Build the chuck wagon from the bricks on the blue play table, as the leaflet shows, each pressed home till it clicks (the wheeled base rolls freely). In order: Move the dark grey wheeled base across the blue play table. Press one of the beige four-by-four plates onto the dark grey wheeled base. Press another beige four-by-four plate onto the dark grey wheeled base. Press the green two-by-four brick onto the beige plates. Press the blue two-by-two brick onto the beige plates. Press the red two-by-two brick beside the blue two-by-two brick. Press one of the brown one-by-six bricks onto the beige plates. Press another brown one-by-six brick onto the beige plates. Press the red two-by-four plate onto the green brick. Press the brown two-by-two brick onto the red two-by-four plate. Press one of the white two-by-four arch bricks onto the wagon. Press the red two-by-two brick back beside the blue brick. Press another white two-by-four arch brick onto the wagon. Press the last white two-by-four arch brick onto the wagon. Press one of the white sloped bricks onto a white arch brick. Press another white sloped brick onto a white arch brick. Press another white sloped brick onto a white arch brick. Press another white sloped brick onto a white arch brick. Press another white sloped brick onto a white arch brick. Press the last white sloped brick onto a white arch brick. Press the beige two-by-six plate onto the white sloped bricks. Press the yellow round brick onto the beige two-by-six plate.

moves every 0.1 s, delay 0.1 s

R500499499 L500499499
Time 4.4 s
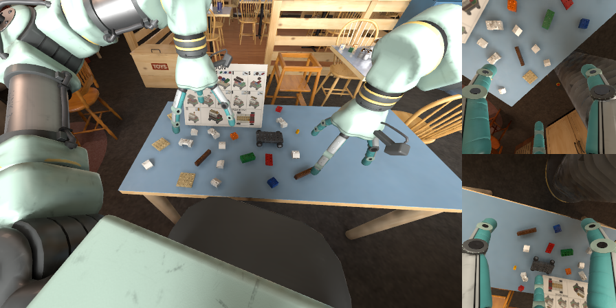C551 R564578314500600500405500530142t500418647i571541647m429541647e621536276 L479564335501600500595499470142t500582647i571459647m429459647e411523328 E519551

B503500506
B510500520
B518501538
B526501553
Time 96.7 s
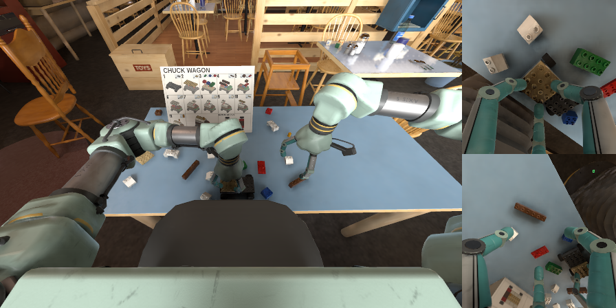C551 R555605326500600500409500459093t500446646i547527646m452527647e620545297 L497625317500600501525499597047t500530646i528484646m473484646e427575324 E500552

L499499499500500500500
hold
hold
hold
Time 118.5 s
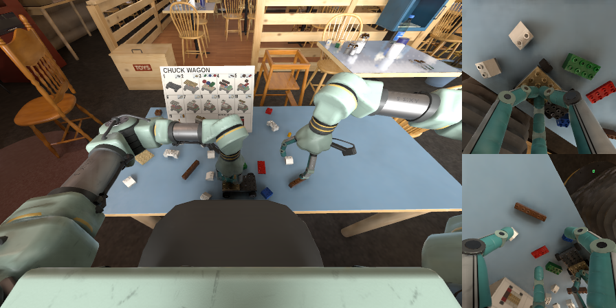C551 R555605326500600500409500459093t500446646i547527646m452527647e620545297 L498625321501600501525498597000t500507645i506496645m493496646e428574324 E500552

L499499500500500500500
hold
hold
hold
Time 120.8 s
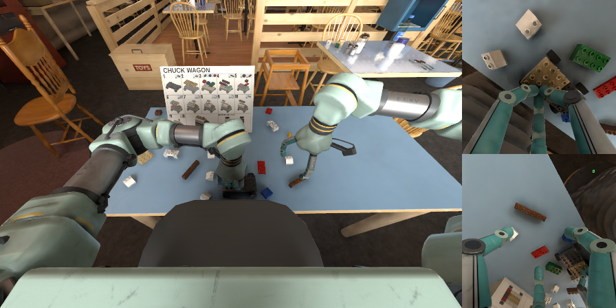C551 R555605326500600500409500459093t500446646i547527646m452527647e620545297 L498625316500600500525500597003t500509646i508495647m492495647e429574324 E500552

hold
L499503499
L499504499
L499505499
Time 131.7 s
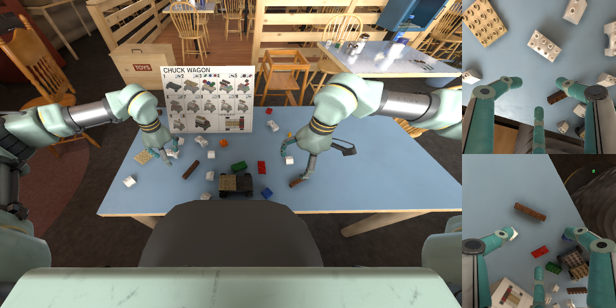C551 R555605326500600500409500459093t500446646i547527646m452527647e620545297 L434619344500600500559500581063t500540647i534481646m466480647e379556302 E500552

L434502522501512500500
L436509522500512500500
L441518520500511500500
L449523517500510501500
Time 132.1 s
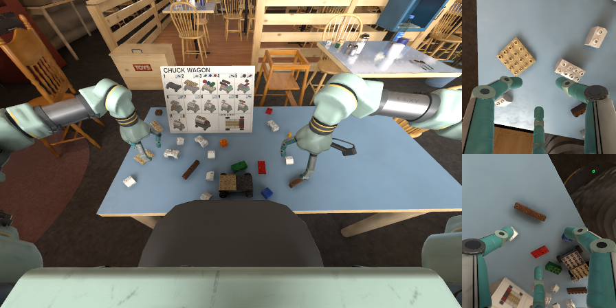C551 R556605326500600500409500459093t500446646i547527646m452527647e620545297 L413620352501600500569499573063t500540647i534481646m466480647e373554295 E500552

L460524513501509501500
L471520510501507501500
L482513506
hold
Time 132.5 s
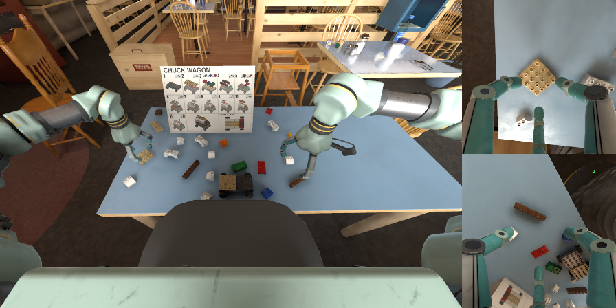C552 R557606328500600500409500458093t500446646i547527646m452527647e622546299 L402629357500600500575500566063t500540647i534481646m466480647e373558294 E500552

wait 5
L501498499
L502498499
hold
hold
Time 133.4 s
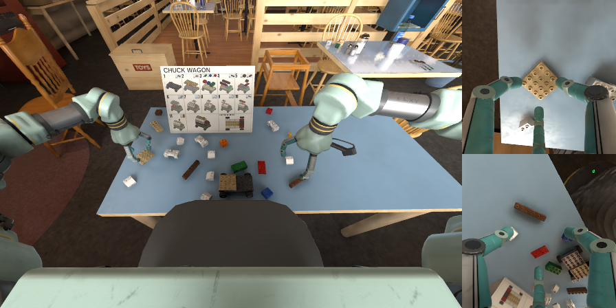C551 R556605326500600500409500459093t500446646i547527646m452527647e620545297 L399629357500600500576500565063t500540647i534481646m466480647e372557293 E500552

hold
hold
L501502499
L502506499500501500500
L502509498
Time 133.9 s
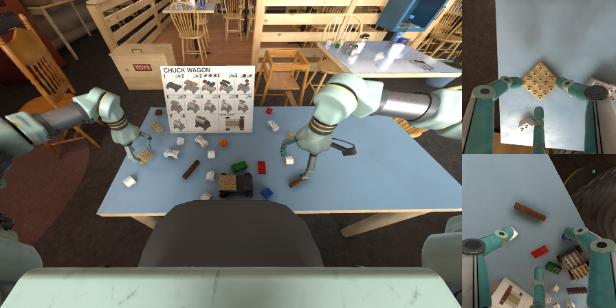C551 R556605326500600500409500459093t500446646i547527646m452527647e620545297 L400629357500600500576500565063t500540647i534481646m466480647e372557293 E500552

L503510499
L503510498
L503510499
L502507499
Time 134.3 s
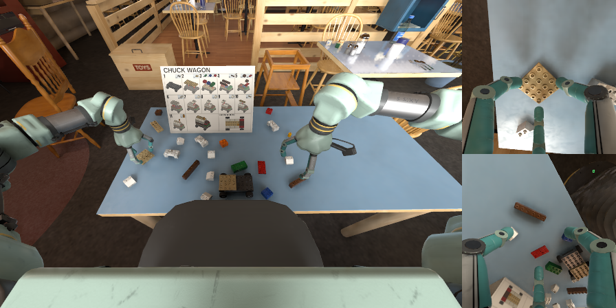C551 R556605326500600500409500459093t500446646i547527646m452527647e620545297 L401633357500600500576500564063t500540647i534481646m466480647e372559293 E500552

hold
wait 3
L500499499
L499500499
hold
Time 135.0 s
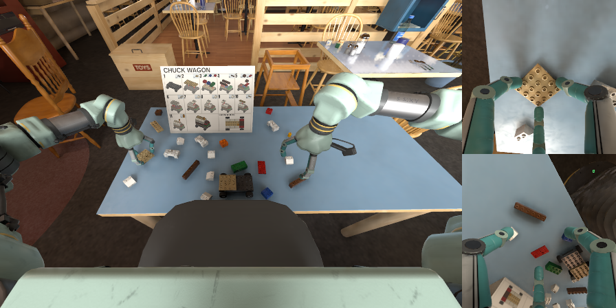C551 R556605326500600500409500459093t500446646i547527646m452527647e620545297 L401635357500600500576500564063t500540647i534481646m466480647e373560294 E500552

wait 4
L501499499
hold
hold
Lt500491500i493504500m507504500
Lt500497500i497501500m503501500
Lt500497499i495502499m505503499
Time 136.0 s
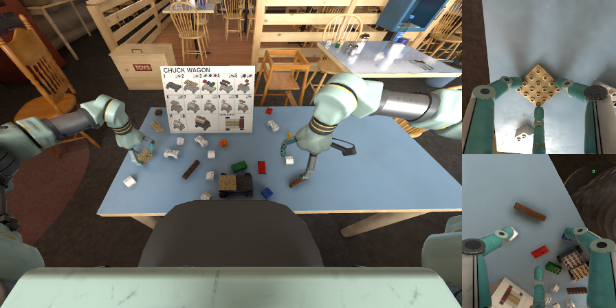C551 R556605326500600500409500459093t500446646i547527646m452527647e620545297 L401635357500600500576500565060t500537647i533481646m466481647e373560294 E500552

L500499499i496502499m505503499
Lt500495499i493504499m507504499
hold
Li495503499m506503499
Lt500497500i495503499m506503499
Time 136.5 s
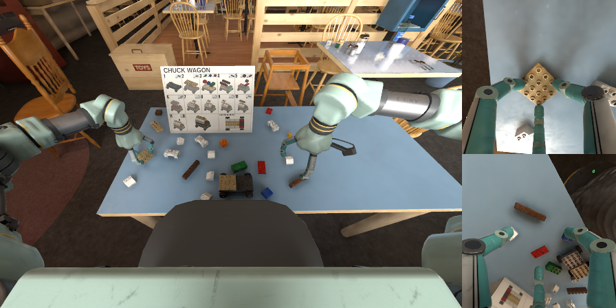C551 R556605326500600500409500459093t500446646i547527646m452527647e620545297 L401634357500600500576500565051t500533646i529483646m470483646e372560294 E500552

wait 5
L500500500
hold
hold
hold
hold
L501499499
hold
L501498499
hold
L501496499
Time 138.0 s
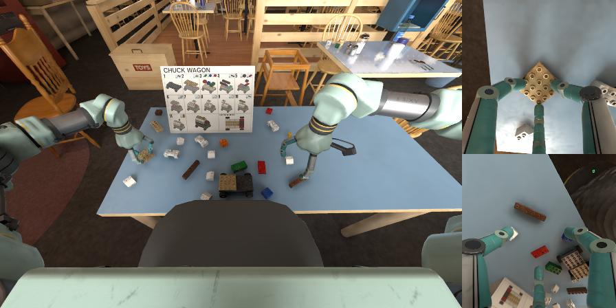C551 R556605326500600500409500459093t500446646i547527646m452527647e620545297 L401634357500600500576500564049t500531646i529484646m471483646e373560294 E500552

L501495499
L500493499
hold
hold
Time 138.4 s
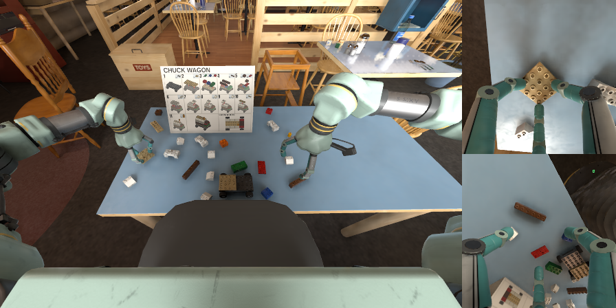C551 R556605326500600500409500459093t500446646i547527646m452527647e620545297 L401633357500600500576500565049t500531646i529484646m471484646e372560294 E500552

hold
hold
L501491499
L502482499500501500500
L504470498500502500500
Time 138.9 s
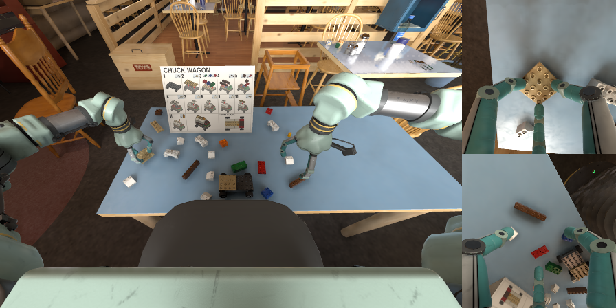C551 R556605326500600500409500459093t500446646i547527646m452527647e620545297 L401632357500600500576500565049t500531646i529484646m471484646e372559293 E500552

L509462496500504500500
L522465491500508500500
L536473486500511500500
L548484482500513500500
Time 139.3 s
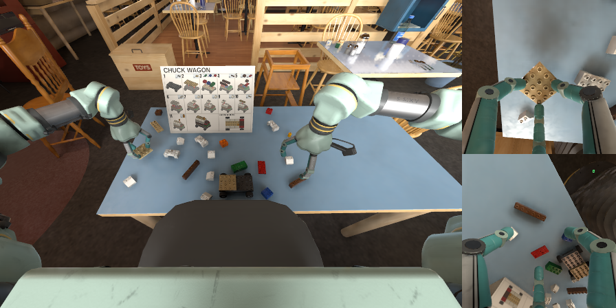C551 R556605326500600500409500459093t500446646i547527646m452527647e620545297 L403623356500600500579500562049t500531646i529484646m471484647e372554293 E500552

L555492480500514500500
L558497480500514500500
L559499480500514499500
L559500481500514499500
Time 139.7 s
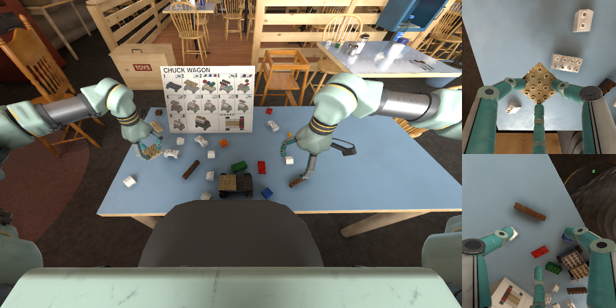C551 R556605326500600500409500459093t500446646i547527646m452527647e620545297 L419619351500600501587500549049t500531646i529484646m471484646e374553296 E500552

L558499481500514499500
L558499480500515500500
L557499479500515500500
L558499479499515500500
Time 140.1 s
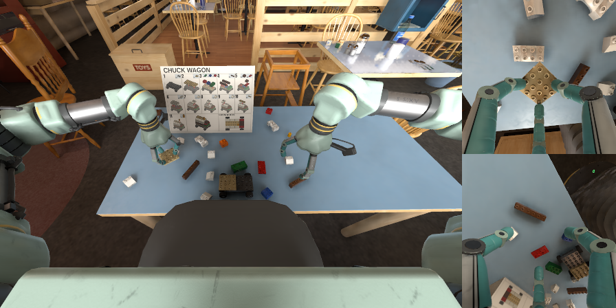C551 R556605326500600500409500459093t500446646i547527646m452527647e620545297 L437619345501600501593499536049t500531646i529484646m471484646e380554303 E500552

L558498479499514500500
L559498480500514500500
L559497480500514499500
L559498480500514499500e543506526
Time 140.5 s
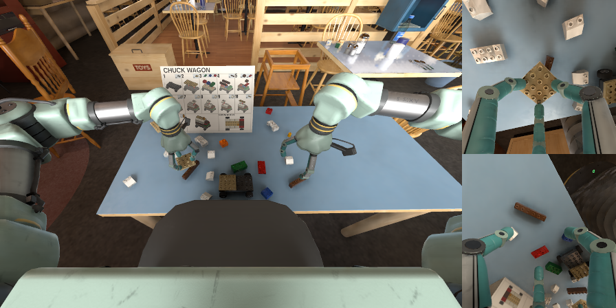C551 R555605326500600500409500459093t500446646i547527646m452527647e620545297 L455619339500600500598500520049t500531646i529484646m471484646e391554311 E500552

L558498479500515499500
L558499479500515500500
L558500479500515500500
L558500480500514500500
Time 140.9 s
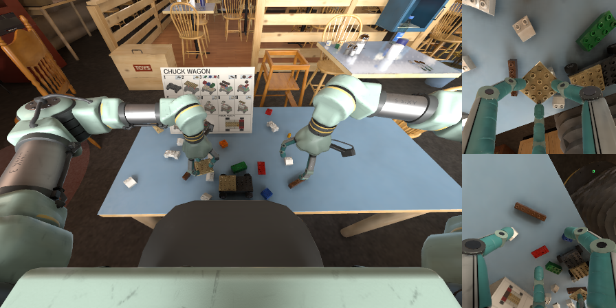C552 R557604324500600500409500459093t500446646i547527646m452527647e621543295 L475618330501600500600499505049t500531646i529484646m471484646e406554317 E500552

L558499480500514499500
L557499480500514499500
L556500479500514499500
R499498499 L553500480500512499500
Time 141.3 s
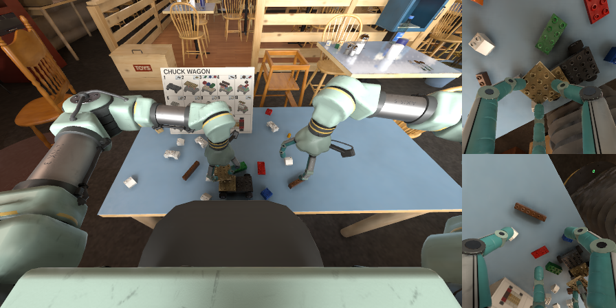C552 R557604324500600500409500459093t500446646i547527646m452527647e621544295 L493619324501600500599499489049t500531646i529484646m471484646e423555323 E500552

L548501482500510500500e550506506
L537505486
L525509491500504500500
L514508495
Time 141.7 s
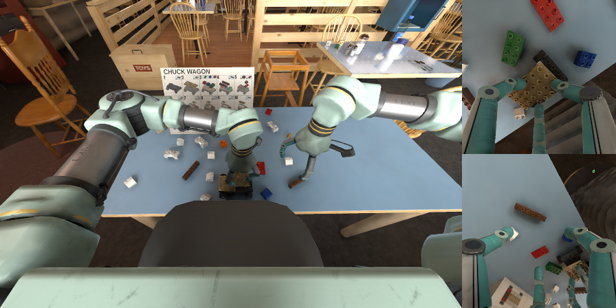C552 R557604324500600500409500459093t500446646i547527646m452527647e621543295 L508620319500600499597500478049t500532646i529484646m471484646e439556326 E500552

hold
hold
hold
hold
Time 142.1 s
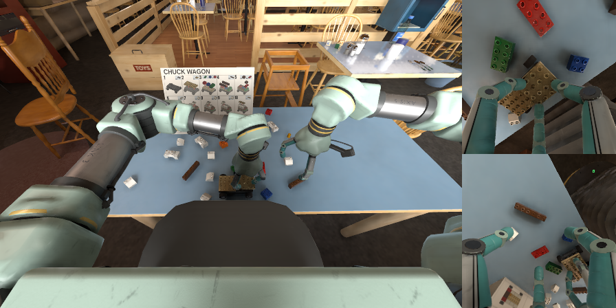C552 R556604324500600500409500459093t500446646i547527646m452527647e621543295 L512622318500600499597499476049t500532646i529484646m471484646e442558326 E500552

hold
hold
L498499499
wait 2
L498499499
hold
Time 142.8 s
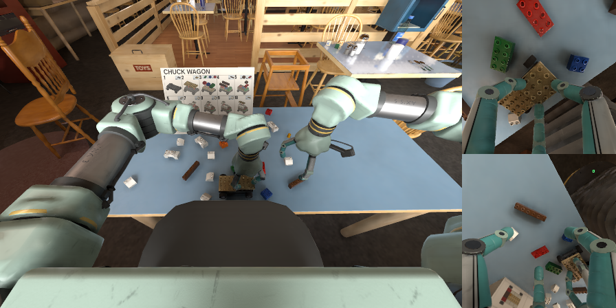C552 R557604324500600500409500459093t500446646i547527646m452527647e621544295 L512622318500600499597499476049t500532646i529484646m471484646e442558326 E500552

hold
L497500499
L496501499
L496502499501499500500
L496502499
hold
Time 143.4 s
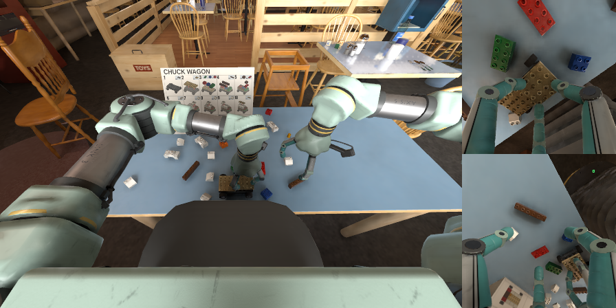C552 R557604324500600500409500459093t500446646i547527646m452527647e621544295 L511623318500600499597499476049t500532646i529484646m471484646e441559326 E500552

hold
L499500498
hold
hold
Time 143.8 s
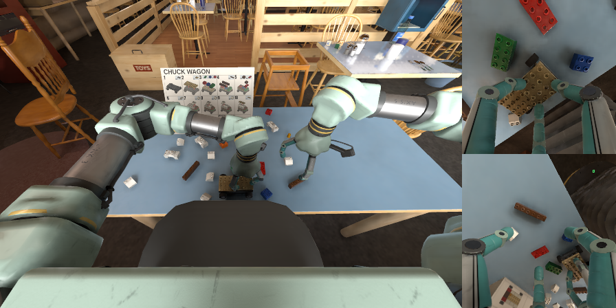C552 R557604324500600500409500459093t500446646i547527646m452527647e621544295 L511623317500600500597500477049t500532646i529484646m471484646e441559326 E500552

L499499499
hold
L499499499
hold
L499500498
L499500498500501500500
hold
L499500499
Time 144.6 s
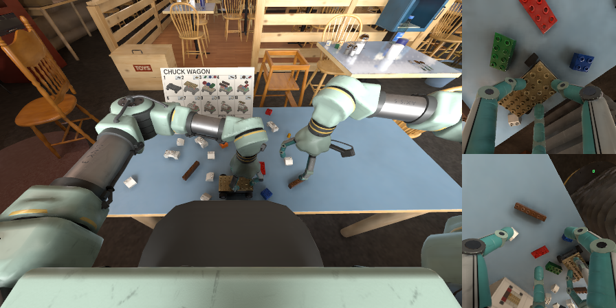C552 R557604324500600500409500459093t500446646i547527646m452527647e621544295 L511624317500600500597500476049t500532646i529484646m471484646e441559326 E500552

L499500499
hold
L499500500
L499501500
Lt500498499
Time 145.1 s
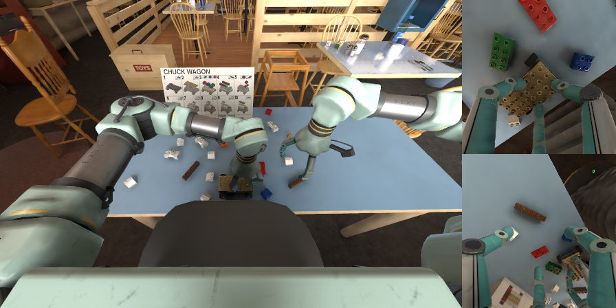C552 R557604324500600500409500459093t500446646i547527646m452527647e621544295 L511624317500600500597500476049t500532646i529484646m471484646e441559326 E500552

L500502499
hold
L499501498
hold
